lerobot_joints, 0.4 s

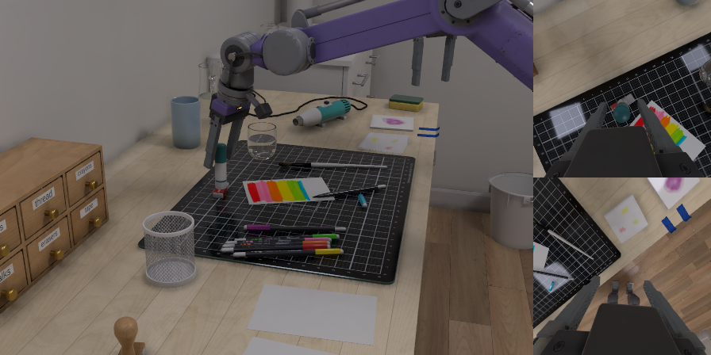R joints -23 32 92 -3 83 23, 534 56 208, 0 0 -100, 0 -100 0, 80. L joints 33 51 103 7 68 -9, 591 572 84, 25 12 -96, 42 -91 0, 56. Torso joints 290. Camera -539 1100 551, 80 -46 -38, -49 -87 1
{"right_j1.pos": -22.8, "right_j2.pos": 31.9, "right_j3.pos": 92.3, "right_j4.pos": -3.0, "right_j5.pos": 83.0, "right_j6.pos": 22.9, "right_grip.pos": 100, "left_j1.pos": 33.0, "left_j2.pos": 50.8, "left_j3.pos": 102.8, "left_j4.pos": 6.6, "left_j5.pos": 67.8, "left_j6.pos": -9.0, "left_grip.pos": 71, "t1.pos": 289.8}

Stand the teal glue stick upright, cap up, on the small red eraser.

{"right_j1.pos": -22.8, "right_j2.pos": 31.9, "right_j3.pos": 92.4, "right_j4.pos": -3.0, "right_j5.pos": 83.0, "right_j6.pos": 22.9, "right_grip.pos": 100, "left_j1.pos": 33.6, "left_j2.pos": 43.7, "left_j3.pos": 96.9, "left_j4.pos": 6.9, "left_j5.pos": 67.8, "left_j6.pos": -9.6, "left_grip.pos": 71, "t1.pos": 289.8}
